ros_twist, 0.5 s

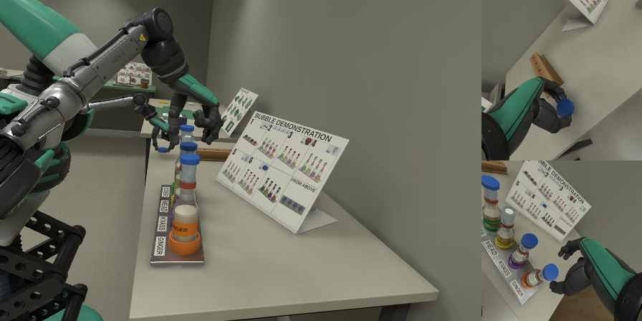R 454 -206 1071, 0 0 -100, 93 38 0, 56, tips 15 11 124, 24 82 125, 7 83 125, -10 40 66, -22 39 59. L 408 485 842, 0 0 -100, -98 18 0, 34, tips 15 -22 124, 24 -71 125, 6 -71 125, -10 -40 60, -21 -39 54. Base. Camera 385 -835 1231, 26 92 -30, 96 -24 12

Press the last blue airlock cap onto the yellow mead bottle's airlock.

right_twist: {linear: {x: -0.001, y: -0.004, z: -0.003}, angular: {x: 0.00, y: 0.00, z: -0.01}}
right_gripper: {position: 0.056}
right_thumb: {thumb_x: 0.000, thumb_y: 0.000, thumb_z: 0.000}
right_index: {index_x: 0.000, index_y: 0.000, index_z: 0.000}
right_middle: {middle_x: 0.000, middle_y: 0.000, middle_z: 0.000}
right_ring: {ring_x: 0.000, ring_y: 0.000, ring_z: 0.000}
right_little: {little_x: 0.000, little_y: 0.000, little_z: 0.002}
left_twist: {linear: {x: 0.000, y: 0.000, z: 0.006}, angular: {x: 0.00, y: 0.00, z: 0.00}}
left_gripper: {position: 0.019}
left_thumb: {thumb_x: 0.000, thumb_y: 0.000, thumb_z: 0.000}
left_index: {index_x: 0.000, index_y: 0.000, index_z: 0.000}
left_middle: {middle_x: 0.000, middle_y: 0.000, middle_z: 0.000}
left_ring: {ring_x: 0.000, ring_y: -0.002, ring_z: -0.003}
left_little: {little_x: -0.001, little_y: -0.002, little_z: -0.002}
cmd_vel: {linear: {x: 0.000, y: 0.000}, angular: {z: 0.000}}
